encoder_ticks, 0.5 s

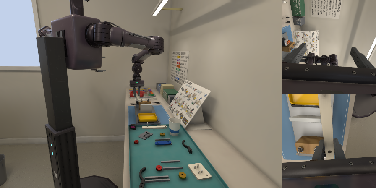R joints 82 26 -104 94 -73 -8 102, 452 -90 1019, 0 -1 -100, -81 58 0, 21. L joints 28 105 -83 120 46 34 -14, 429 305 1241, 71 -71 0, 0 0 100, 110. Torso joints 931. Base. Camera -413 -919 1349, 72 65 -26, 67 -74 2
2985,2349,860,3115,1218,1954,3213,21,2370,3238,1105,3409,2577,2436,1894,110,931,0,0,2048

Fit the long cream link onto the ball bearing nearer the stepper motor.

2977,2215,865,2895,1228,2003,3220,15,2370,3242,1105,3414,2576,2434,1892,110,930,0,0,2048
